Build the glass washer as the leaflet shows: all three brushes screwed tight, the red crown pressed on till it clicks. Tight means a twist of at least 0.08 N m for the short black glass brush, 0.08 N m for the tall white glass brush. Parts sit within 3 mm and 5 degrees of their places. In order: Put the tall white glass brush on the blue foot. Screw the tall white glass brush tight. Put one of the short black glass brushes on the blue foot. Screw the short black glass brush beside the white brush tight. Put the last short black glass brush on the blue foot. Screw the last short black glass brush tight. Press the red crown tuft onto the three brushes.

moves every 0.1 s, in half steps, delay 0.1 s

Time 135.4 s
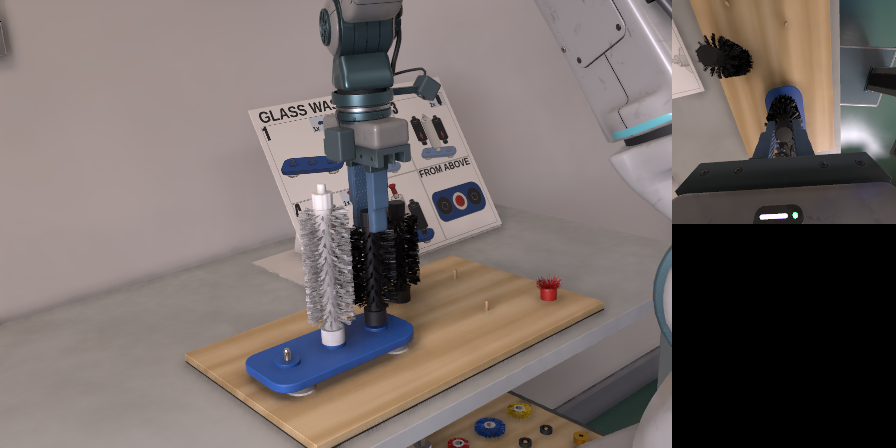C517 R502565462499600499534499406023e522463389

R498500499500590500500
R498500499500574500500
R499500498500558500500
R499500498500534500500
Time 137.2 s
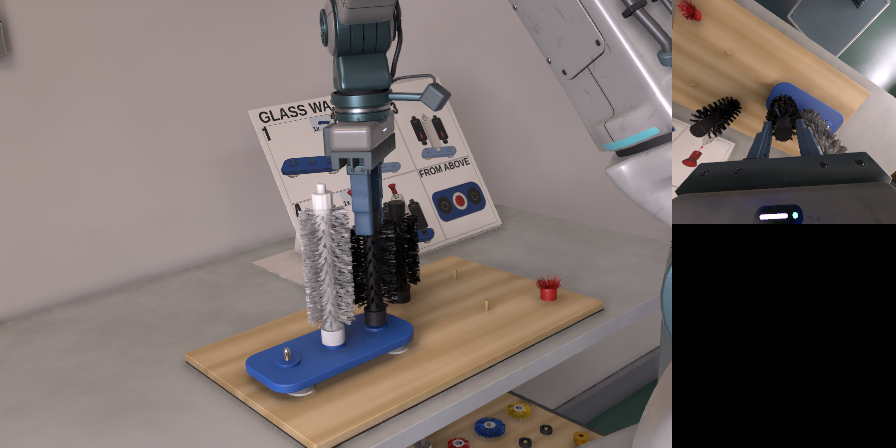C517 R502565463498600499472499404033e518465387

R500500500500422500500
R500500500499408498500
R500500500500396500500
R500500500500388500500
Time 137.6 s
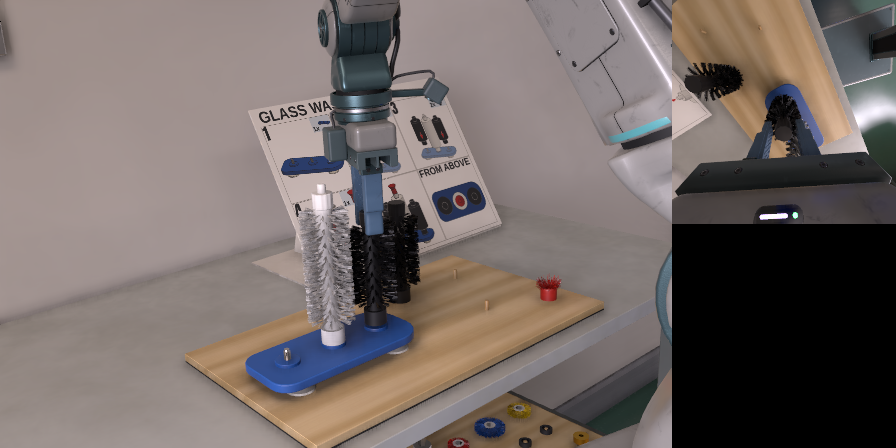C517 R502565462499600499540499408033e524463389

R502500499500386500500
R500500500500386500500
R500500500500386500500
R500500500500386500500
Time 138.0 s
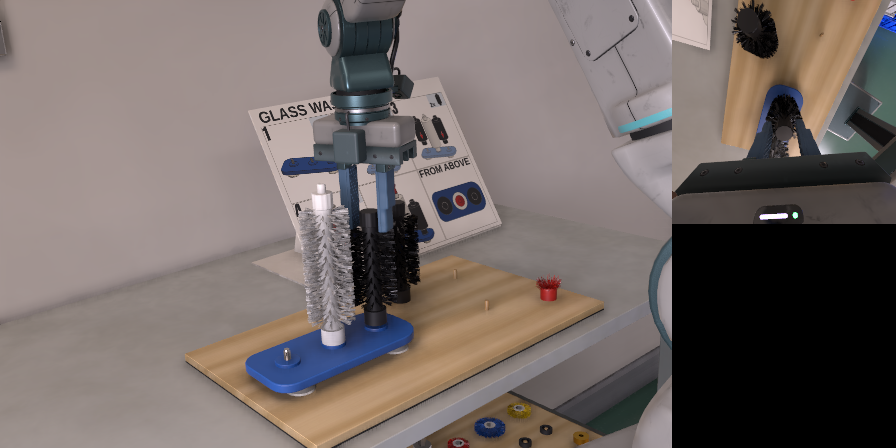C517 R503565462500600499594499467033e529462392

R500500500500386500500
R500500500500386500500
R500500500500386500500
R500500500499386498500
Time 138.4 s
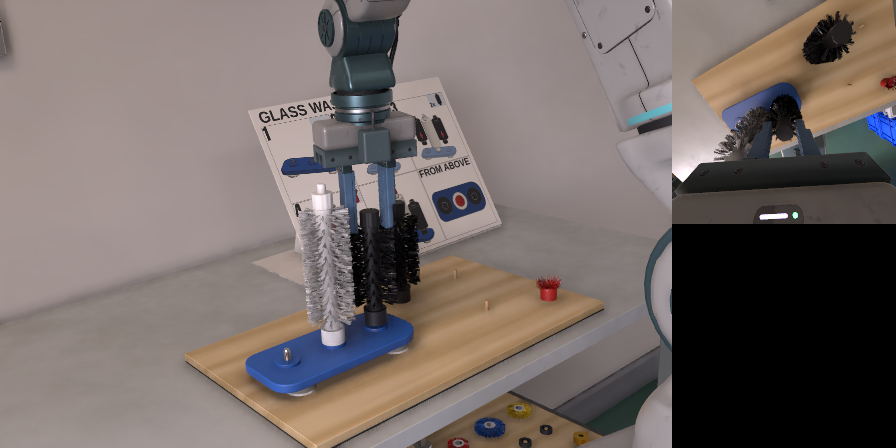C517 R504565462501600500588499547033e534461394

R502500499499388498500
R500500500500388500500
R500500500500386500500e512500507
R500500500500386500500
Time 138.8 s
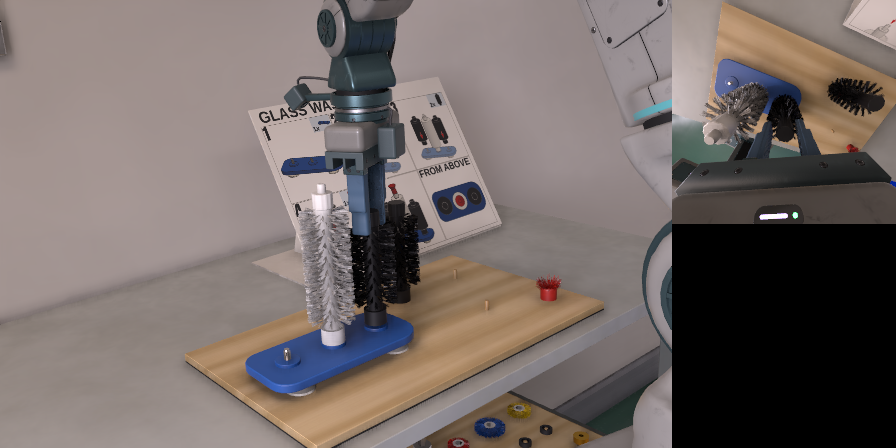C517 R505565463502600501526499596033e538461396

R500500500500386500500
R502500501500386500500
R501500502500388500500
R498500501500396500500
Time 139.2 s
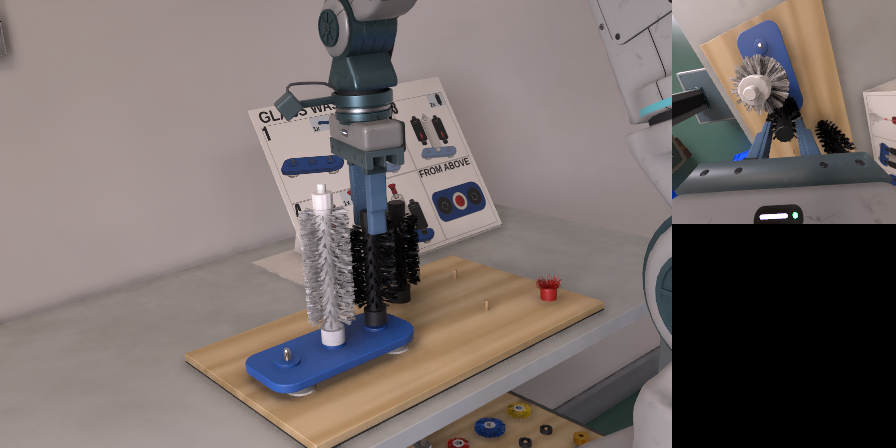C517 R504565464501600502448499585033e541461398

R499500498500406500500
R501500498500422500500
R500500500500436500500
R500500500500460500500
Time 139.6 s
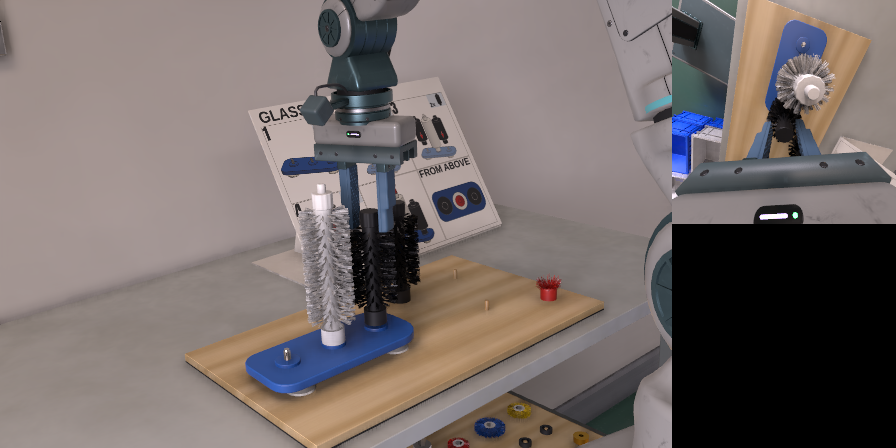C517 R503565464500600502412499547033e544461399

R500500500
hold
R500500500500500500494
hold
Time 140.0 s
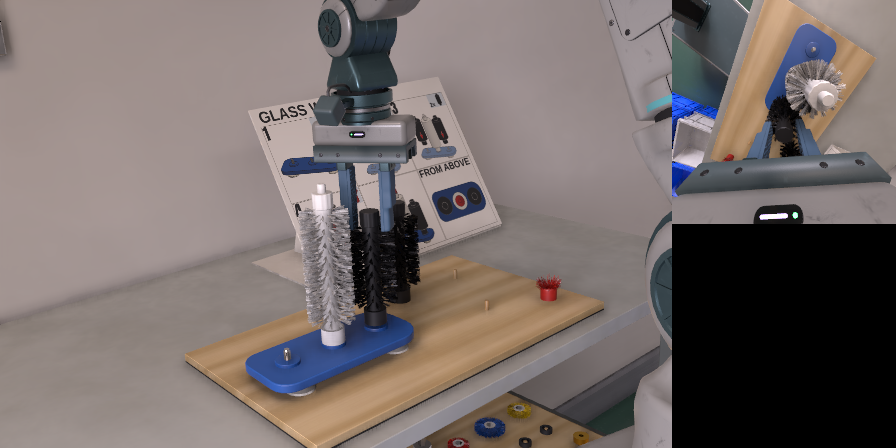C517 R503565464500600502407499536033e545461400

R500500500500500500494
R500500500500500500494
R500500500500500500494
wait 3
R500500500500524500500
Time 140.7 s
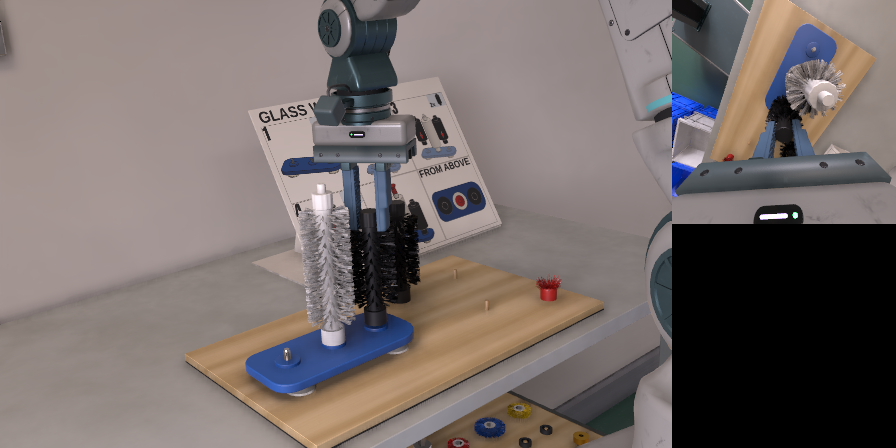C517 R503565464500600502406499535023e545461400

R500500500500548500500
R500500500500568500500
R500500500500580500500
R500500500500596500500
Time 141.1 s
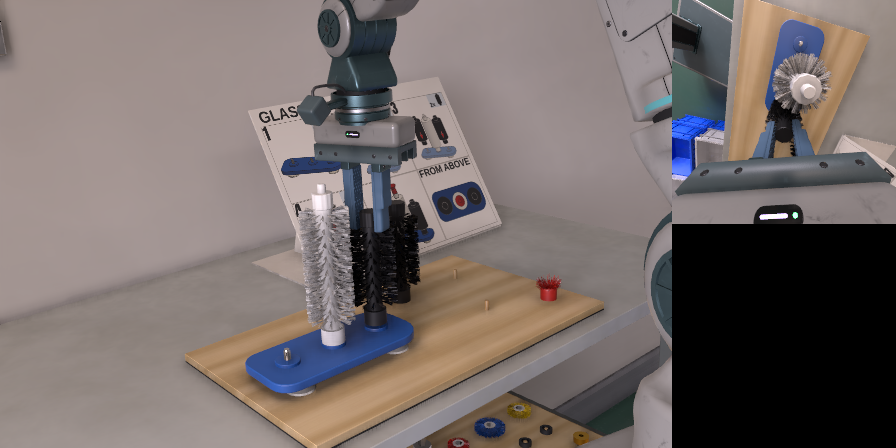C517 R503565464500600502421499561023e543461399

R500500500500606500500
R500500500500612500500
R500500500500614500500
R502500499500614500500
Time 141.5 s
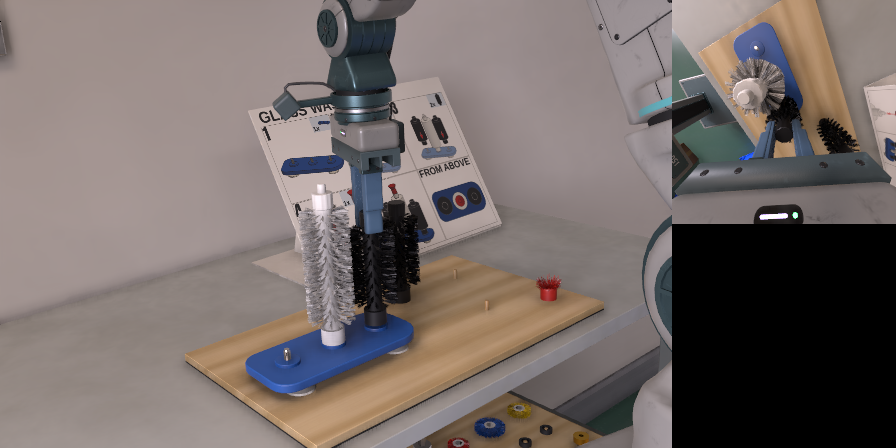C517 R504565464501600501482499598023e540461398

R501500498500614500500
R501500498500614500500e475500486
R501500498500614500500
R499500498500614500500
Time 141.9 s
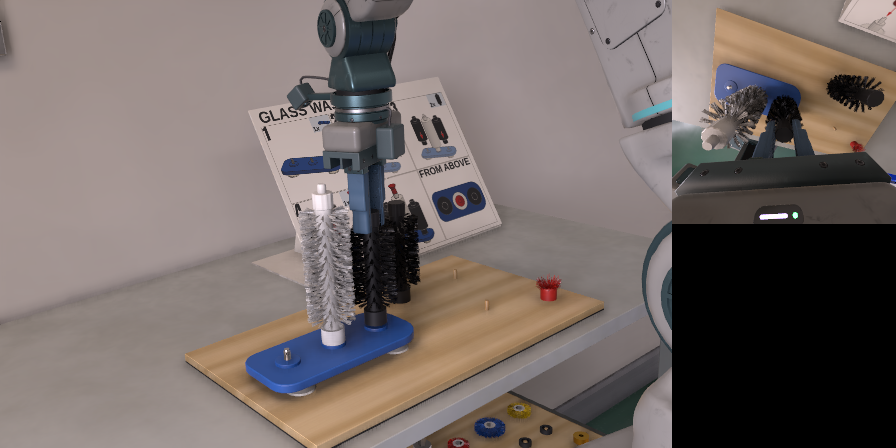C517 R504565463501600500560499580023e536461395

R499500498500614500500
R499500498500614500500
R499500498500612500500
R499500498500612500500
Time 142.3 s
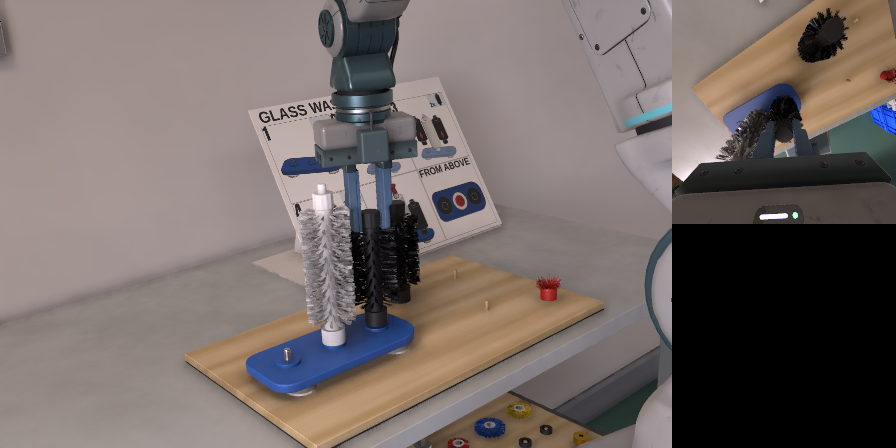C517 R504565462501600499600499500023e530461393

R499500496500614500500
R497500497500614500500
R497500497500614500500
R498500499500614500500e469508486
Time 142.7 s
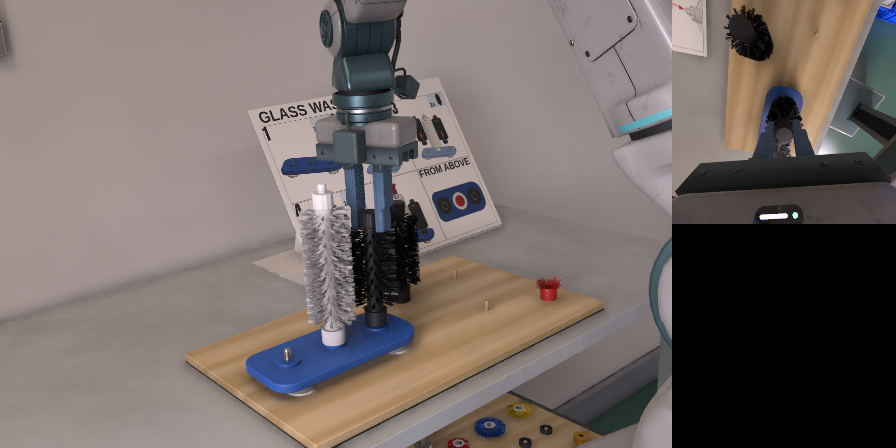C517 R503565462500600499569499428023e526462391

R496500499500612500500
R496500499500602500500
R496500499500590500500
R496498499500574500500
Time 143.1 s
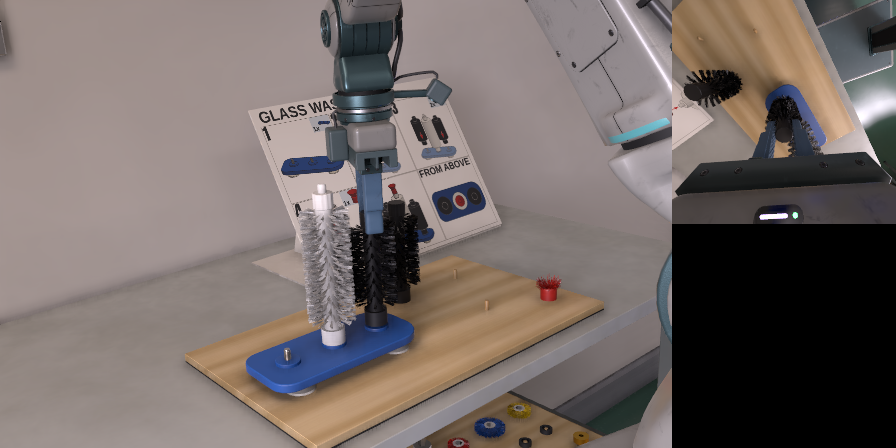C517 R502565463499600499499499400023e520464388

R496498499500558500500
R496498499500534500500
hold
R498498499500502500500
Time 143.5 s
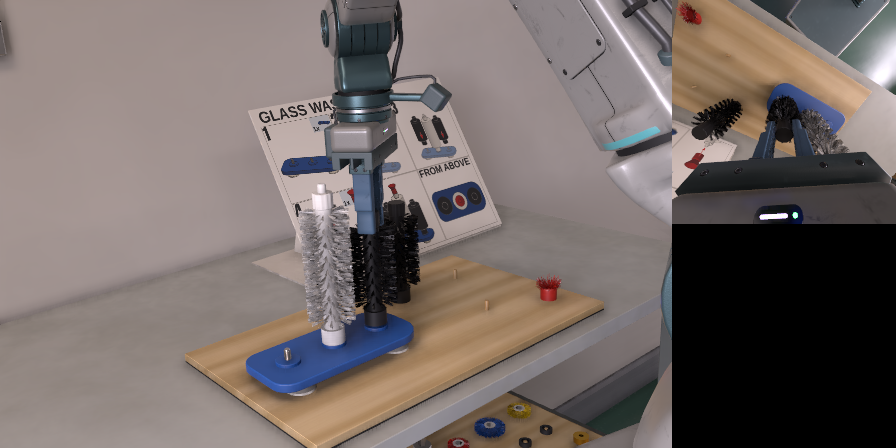C517 R502565463499600500464499407023e518465387

hold
R500500500
hold
hold
hold
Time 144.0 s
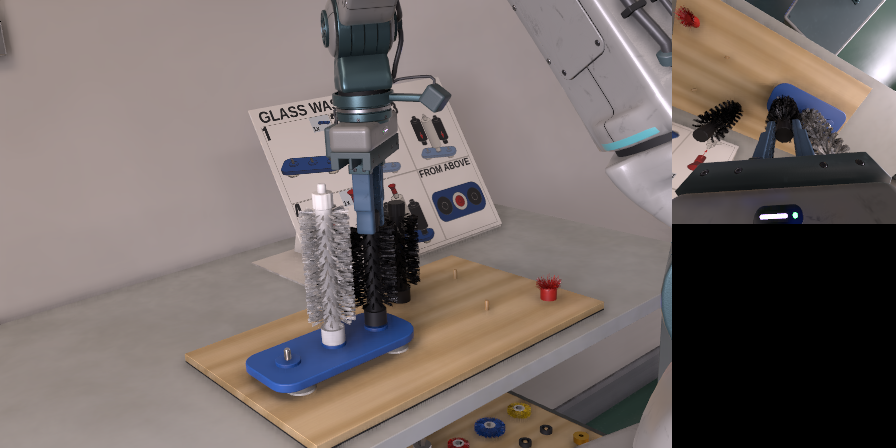C517 R502565463499600500464499407023e518465387

R498500499500500500515
R498500499500500500510
R500500500
hold
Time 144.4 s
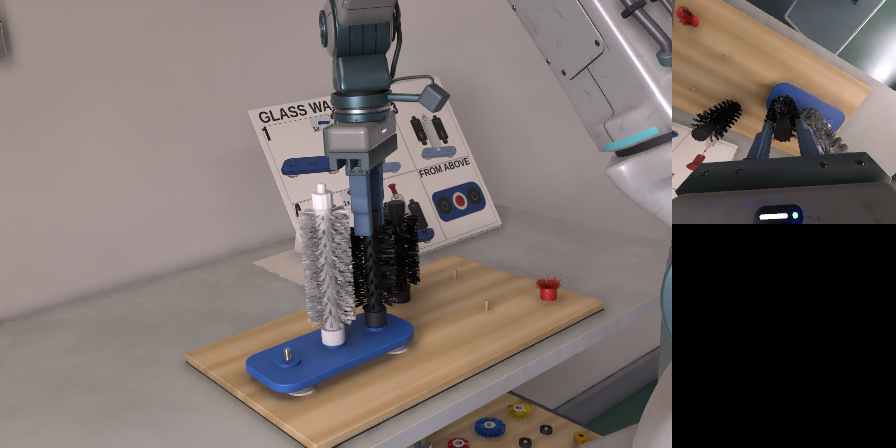C517 R502565463499600500464499407033e518465387

R502500501500498500500
R500500500500480500500
R498500499500458500500
R498500499500438500500
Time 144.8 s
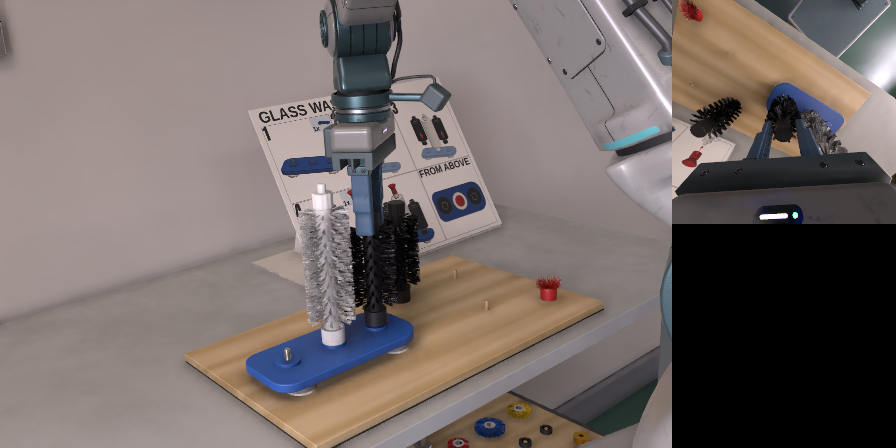C517 R502565463499600499478499402033e519465388

R499500498500424500500
R502500499500408500500
R502500501500394500500
R502500501500388500500
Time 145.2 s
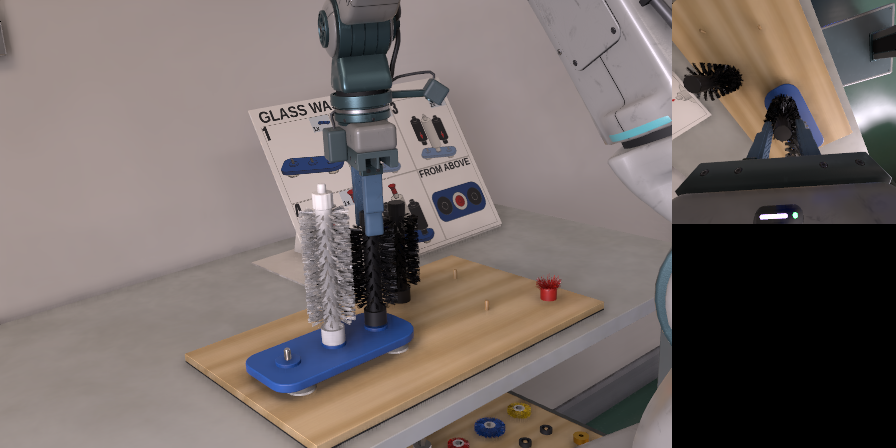C517 R502565462499600499541499409033e524463390

R500500500500386500500
R500500500500386500500
R500500500500386500500
R500500500500386500500
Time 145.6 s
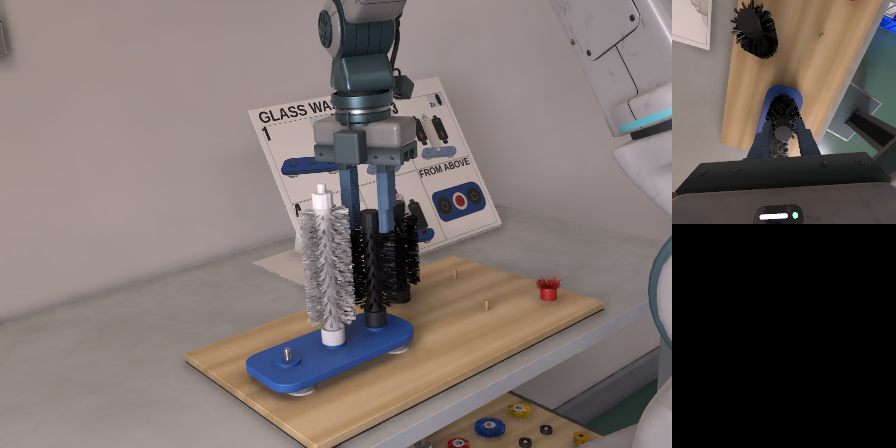C517 R503565462500600499595499467033e530462392

R500500500500386500500
R498500501500388500500
R500500500500388500500
R500500500500386500500
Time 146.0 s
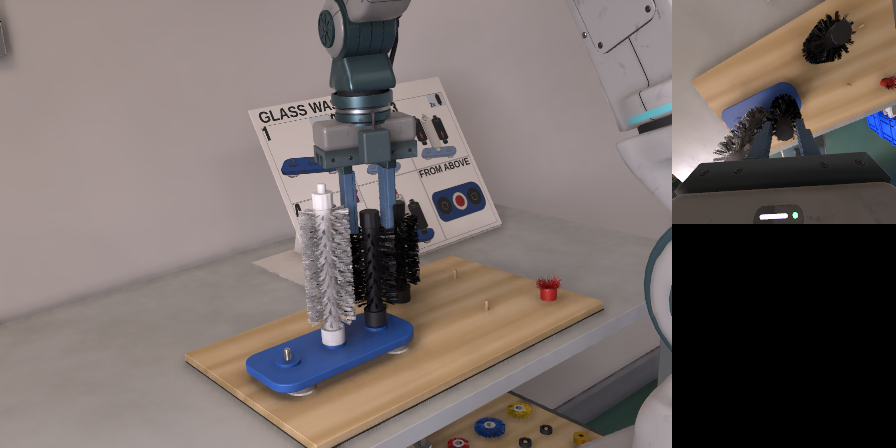C517 R504565462501600500589499546033e534461394

R500500500500386500500
R500500500499386498500
R500500500499386498500
R500500500500386500500e512500507
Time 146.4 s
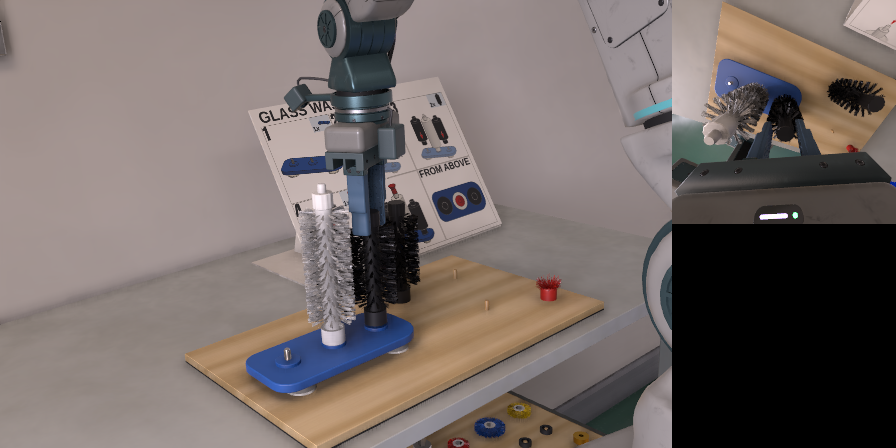C517 R505565463502600500536499593033e537461396

R502500501500386500500
R500500500500386500500
R500500500500388500500
R500500500500396500500
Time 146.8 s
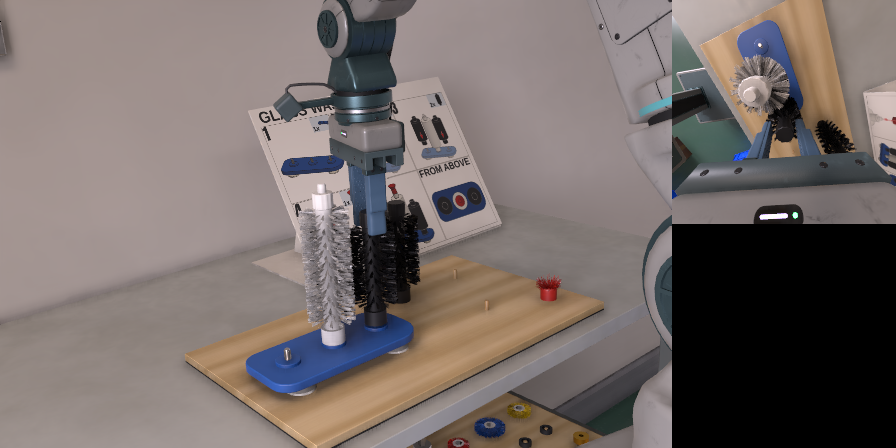C517 R504565464501600502448499585033e541461398

R500500500500408500500
R500500500500422500500
R502500499500436500500
R502500499500460500500
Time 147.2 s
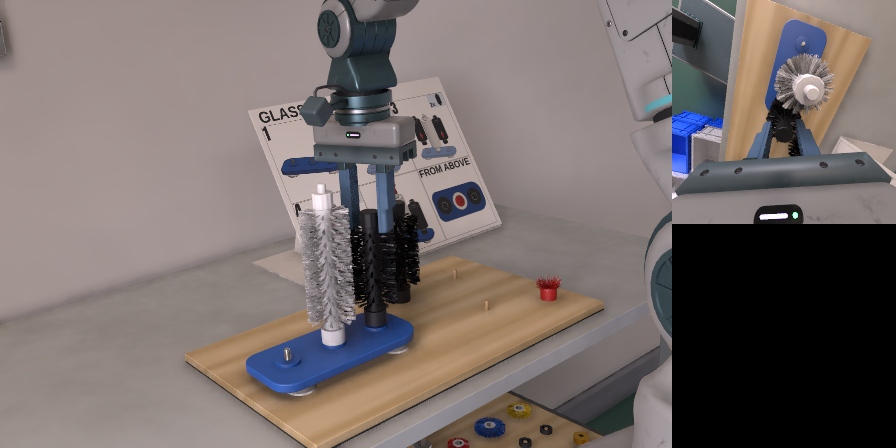C517 R503565465500600502412499547033e544461400

R500500500500484500500
hold
hold
R500500500500500500494
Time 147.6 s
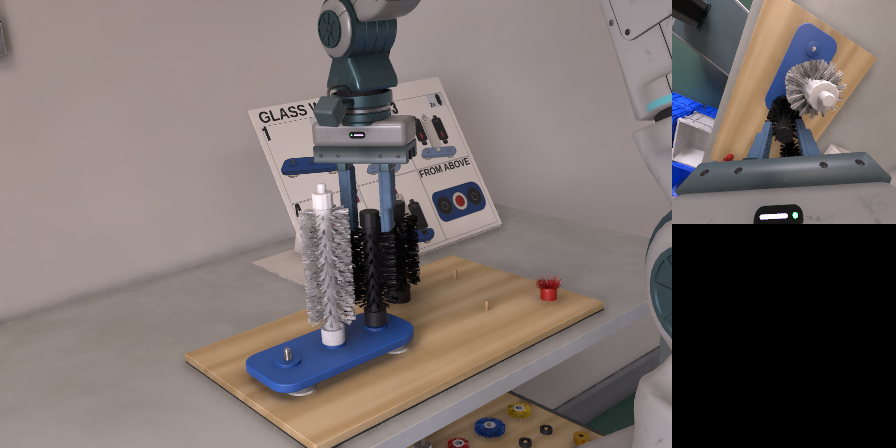C517 R503565465500600502406499535033e545461400

hold
R500500500500500500494
hold
R500500500500500500494
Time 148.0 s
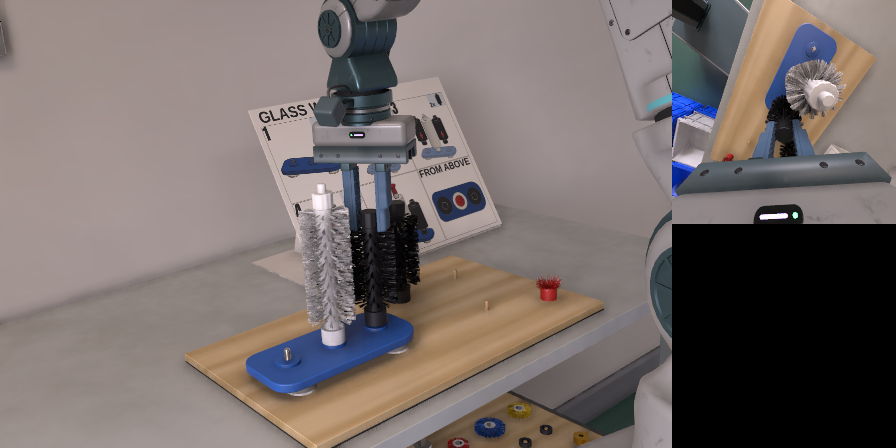C517 R503565465500600502406499535023e545461400

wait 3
R500500500500524500500
R500498500500548500500
R500500500500568500500
R500500500500580500500
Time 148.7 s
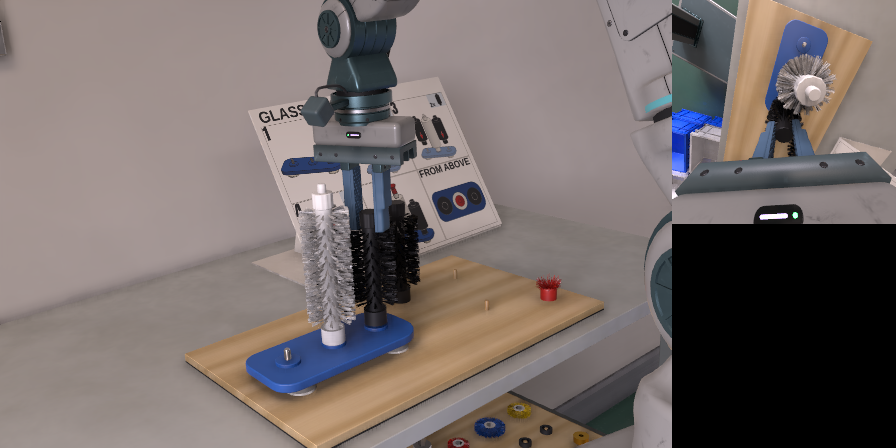C517 R503565465500600502421499561023e543461400

R502500499500596500500
R502500499500606500500
R502500499500612500500
R501500498500614500500
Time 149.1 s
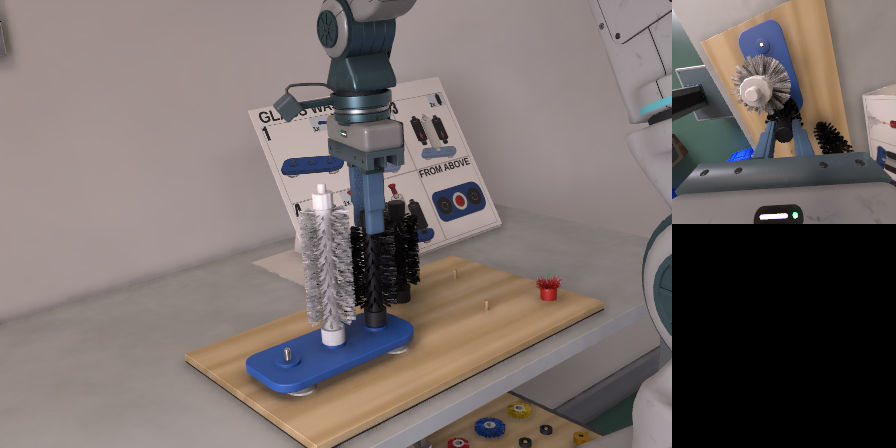C517 R504565464501600501482499598023e540461398

R501500498500614500500
R501500498500614500500
R501500498500614500500
R501500498500614500500e475502486
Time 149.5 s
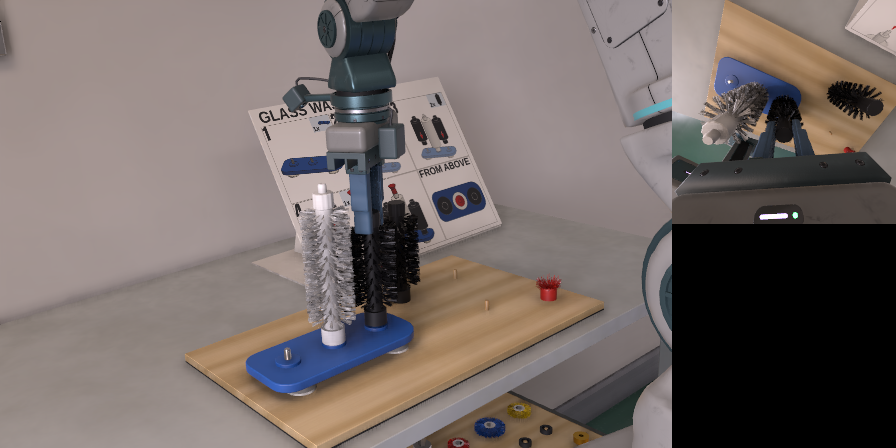C517 R504565463502600500560499580023e536461396

R501500498500614500500
R499500498500614500500
R499500498500614500500
R498500499500614500500
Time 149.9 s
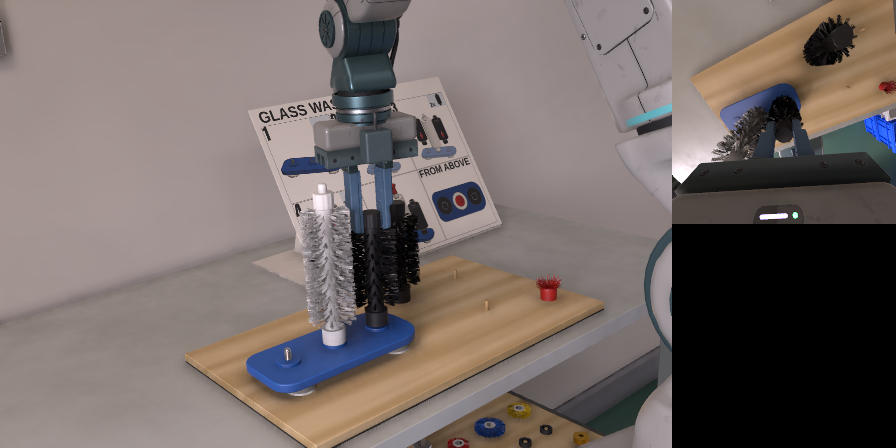C517 R504565462501600499598499521023e533461394

R498500499500614500500
R498500499500612500500
R497500497500612500500
R495500497500614500500
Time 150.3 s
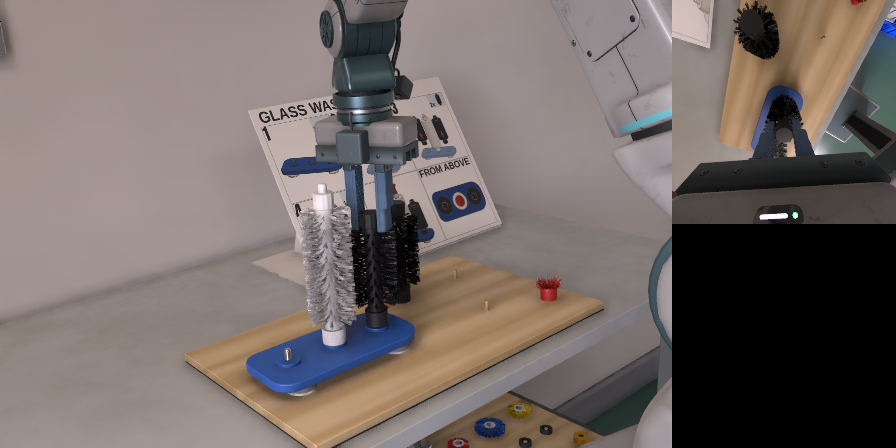C517 R503565462500600498576499435023e527462391

R496500499500614500500
R498498499500612500500e468508484
R498498499500602500500
R495498497500590500500
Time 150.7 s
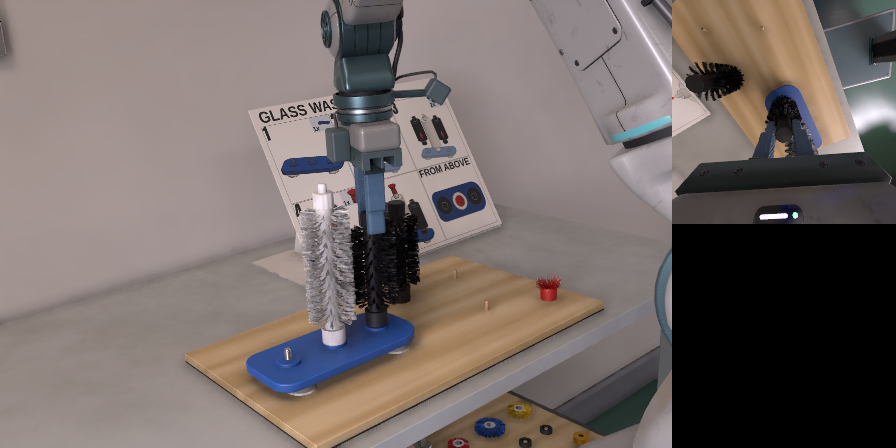C517 R503565463499600499507499400023e522464389

R496498499500574500500
R496500499500560500500
R498500499500536500500
hold
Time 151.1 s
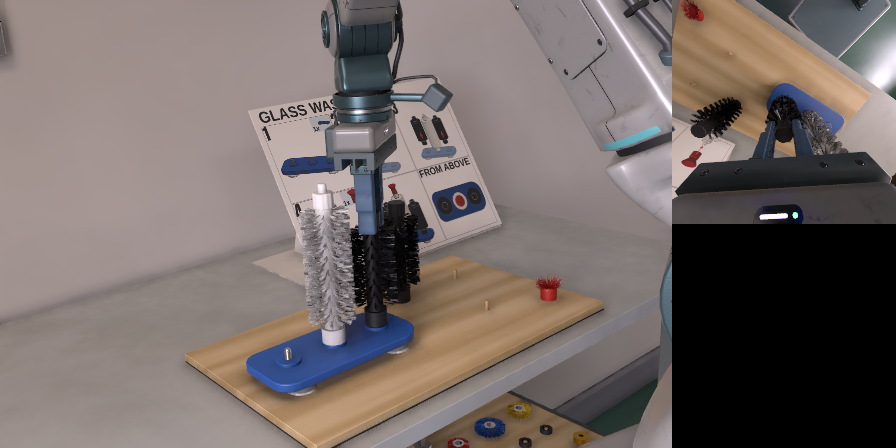C517 R502565463499600500465499406023e518465387

hold
hold
R498498499500498500514
R498498499500498500510
hold
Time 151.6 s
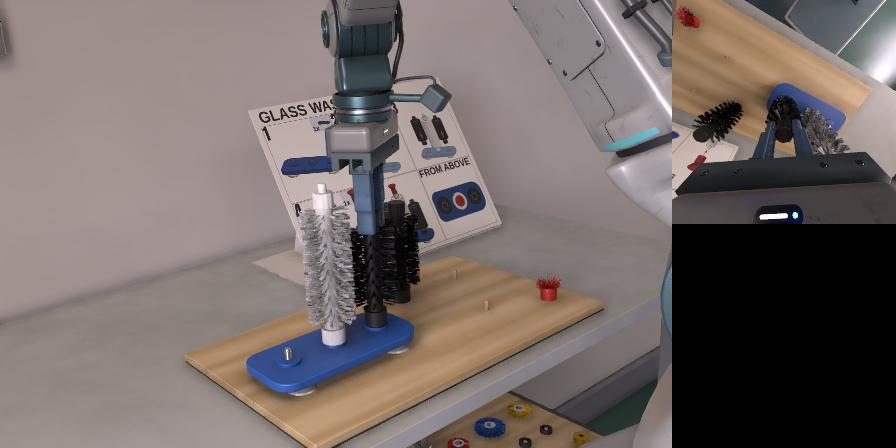C517 R502565463499600500464499407036e518465387

R499500498
R500500500500486500500
R500500500500466500500
R500500500500444500500
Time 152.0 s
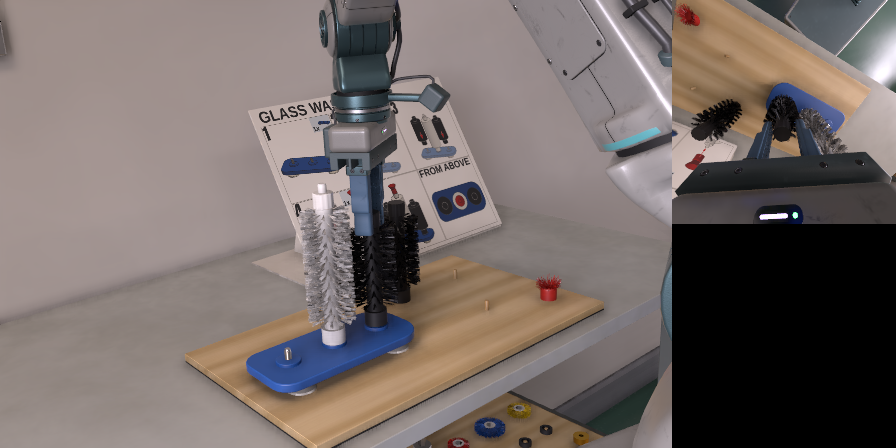C517 R502565463499600500467499405033e518465387

R500500500500426500500
R500500500500412500500
R500500500500398500500
R500500500500390500500
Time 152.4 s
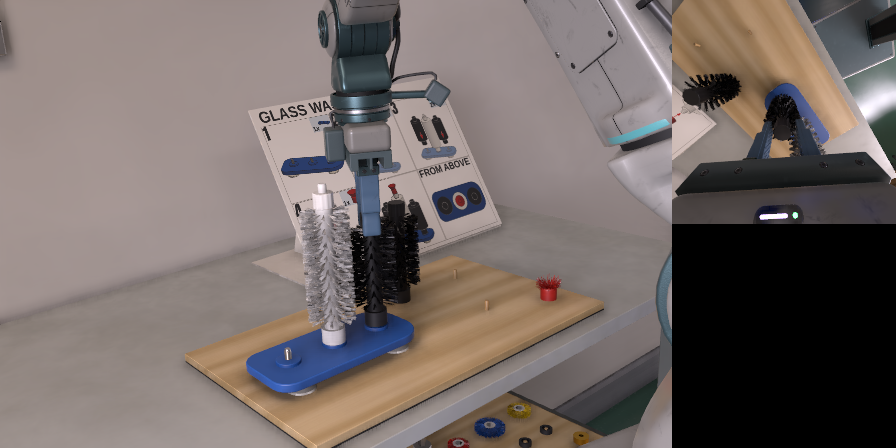C517 R502565462499600499526499403033e524463389

R500500500500388500500
R500500500500386500500
R501500498500386500500
R502500499500386500500
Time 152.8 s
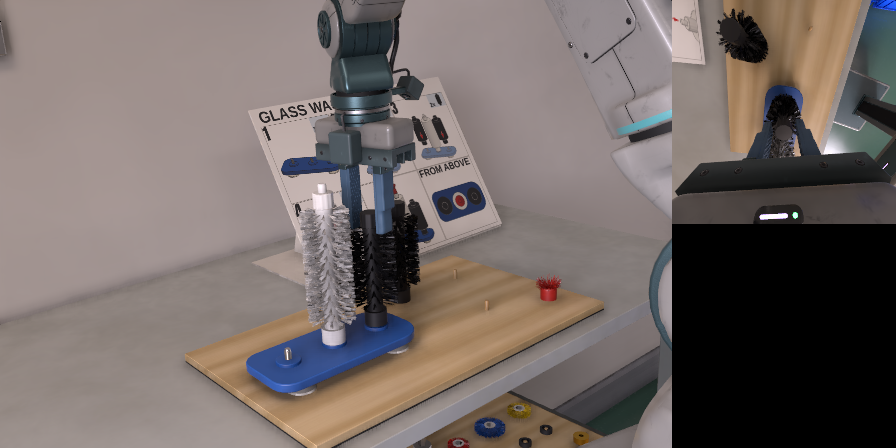C517 R503565462500600499582499443033e528462391

R500500500500386500500
R500498500500386500500
R500498500500386500500
R500500500499388498500
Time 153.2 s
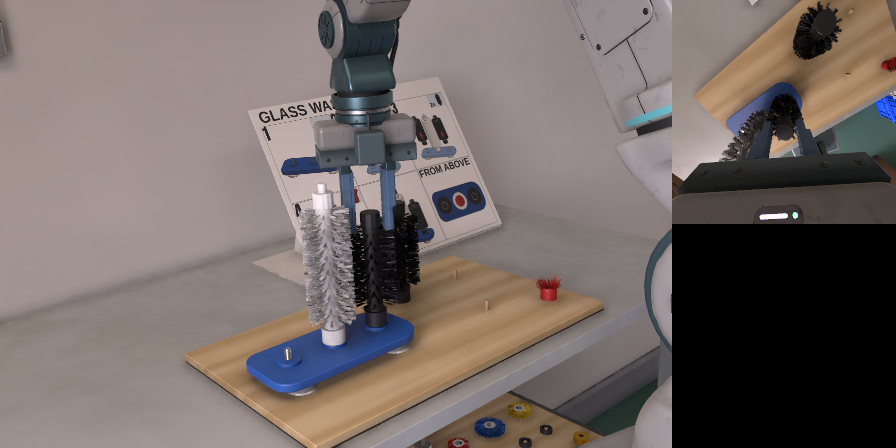C517 R504565462501600500595499532033e534461394

R500500500499388498500
R500500500500386500500
R501500502500386500500e513498509
R501502502500386500500
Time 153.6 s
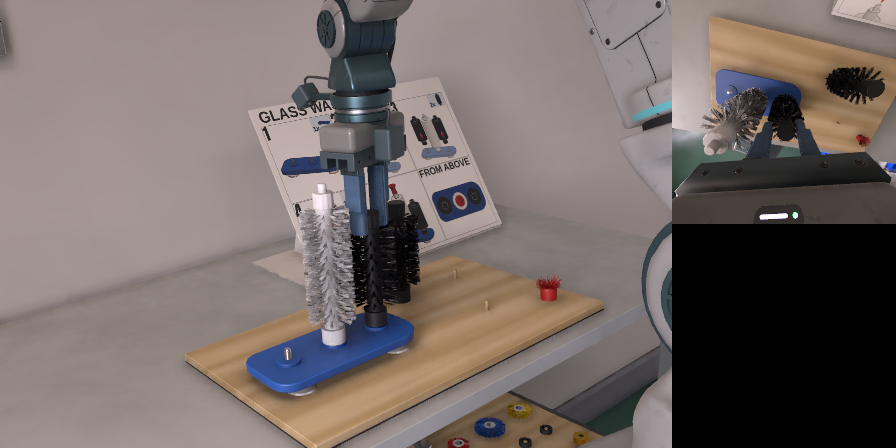C517 R505565463501600501542499591033e538461396

R498502501500386500500
R500500500500386500500
R500500500500386500500
R500500500499392498500
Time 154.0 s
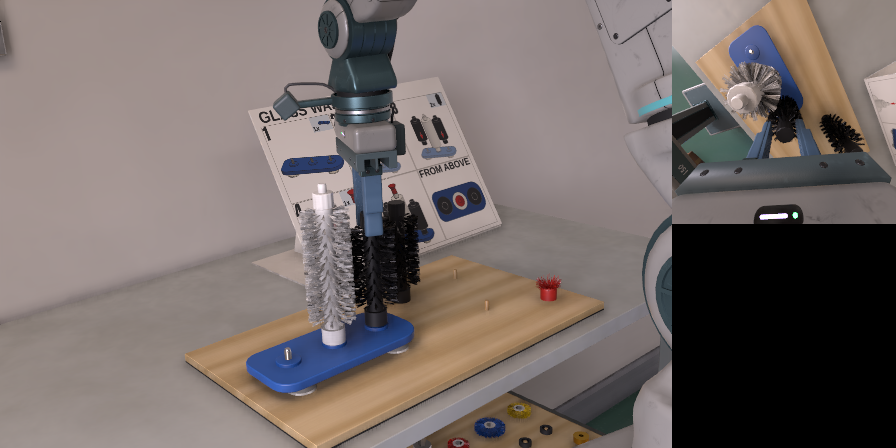C517 R504565464501600502472499596033e540461398

R502500499500404500500
R502500499500418500500
R500500500500432500500
R498500501500452500500
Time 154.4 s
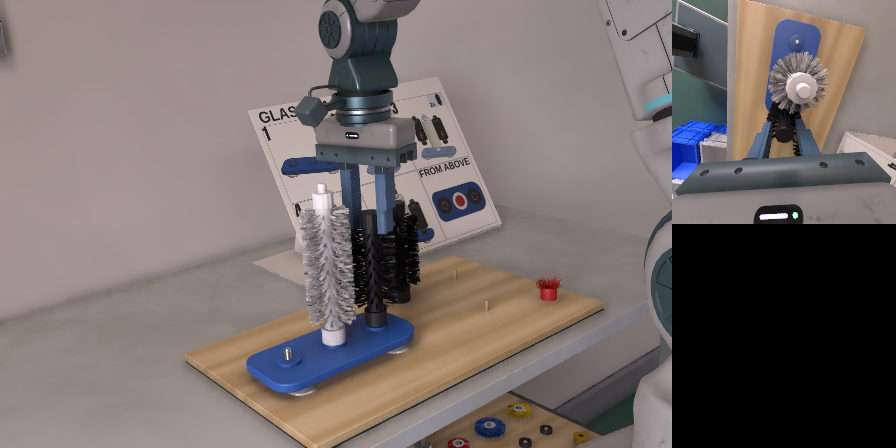C517 R504565465500600502416499555033e544461400

R500500500
hold
R500500500500500500500
hold
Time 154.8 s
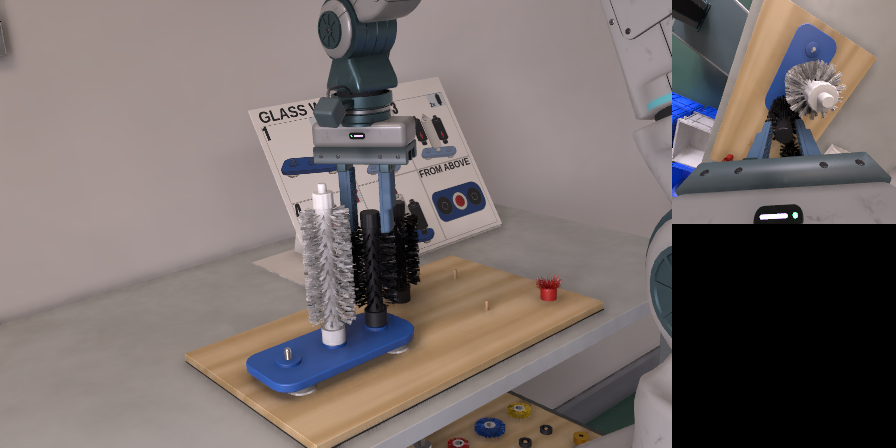C517 R503565465500600502406499535033e545461401

R500500500500500500494
hold
hold
R500500500500500500494
hold
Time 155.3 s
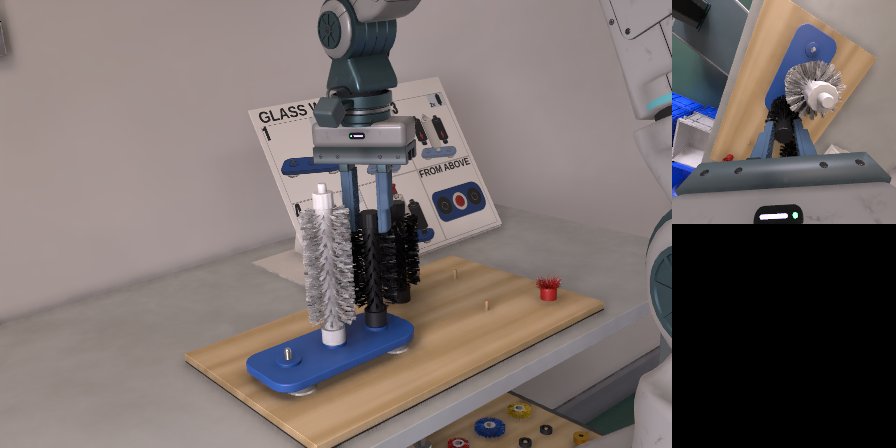C517 R503565465500600502406499535027e545461401

R500500500500500500494
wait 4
R500500500500512500500
R500500500500524500500
R500500500500534500500
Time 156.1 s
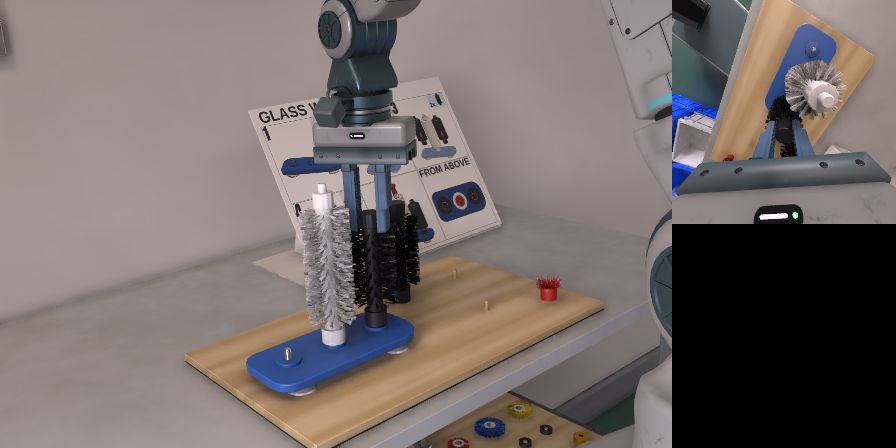C517 R503565464500600502408499538023e545461401

R500500500500542500500
R500500500500550500500
R500500500500554500500
R502500499500556500500
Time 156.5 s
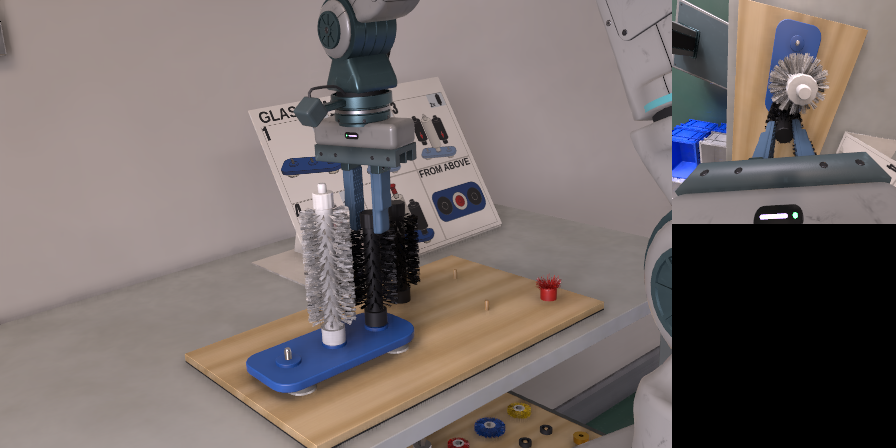C517 R503565465500600502423499563023e543461400

R501500498500558500500
R501500498500558500500
R502500499500558500500
R502500499500558500500
